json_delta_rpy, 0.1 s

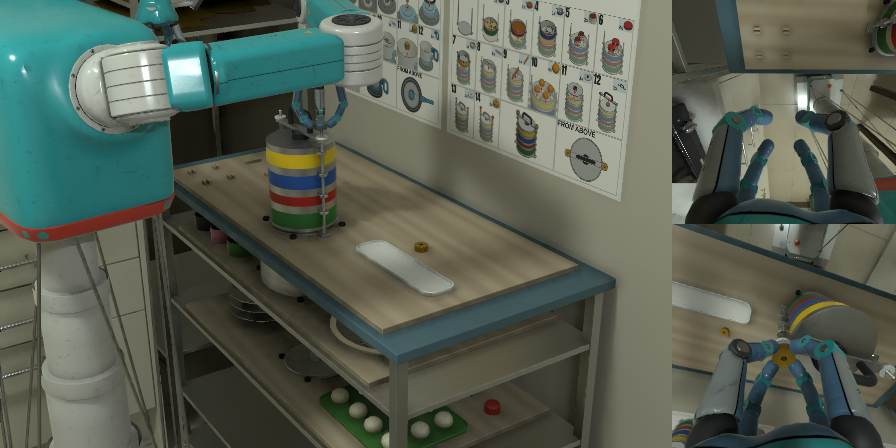R 475 -77 239, 0 0 -100, 56 83 0, 20, tips 0 -17 123, 17 0 123, 0 17 123, -17 0 122. L 364 327 300, 1 0 -100, 65 -76 0, 38, tips 0 26 123, 26 0 123, 0 -26 123, -25 0 123. Base. Camera -493 -1446 750, 54 74 -39, 80 -60 -2

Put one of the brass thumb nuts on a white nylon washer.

{"right": {"position": {"x": -0.4, "y": -0.4, "z": -3.8}, "grip": 0.04}}
